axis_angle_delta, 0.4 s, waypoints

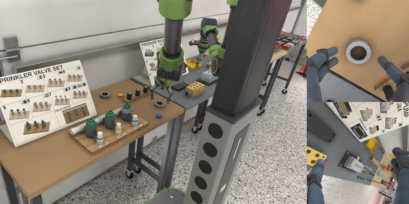R 388 -486 259, 53 -46 -71, 53 -47 70, 126, tips 0 -75 146, 12 74 147, -12 74 147. L 369 -153 51, 0 0 -100, 82 57 0, 76, tips 0 48 145, 12 -46 147, -12 -46 147. Camera -433 893 792, 55 -67 -50, -73 -67 11

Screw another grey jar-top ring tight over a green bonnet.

right position: 0.0 0.0 0.0; index: 0.0 0.0 0.0; middle: 0.0 0.0 0.0
left position: 0.5 -0.1 -3.0; rotation: 0.18 0.15 0.97 0.5; gripper: 7.7; thumb: 0.0 0.0 0.0; index: 0.0 0.0 0.0; middle: 0.0 0.0 0.0
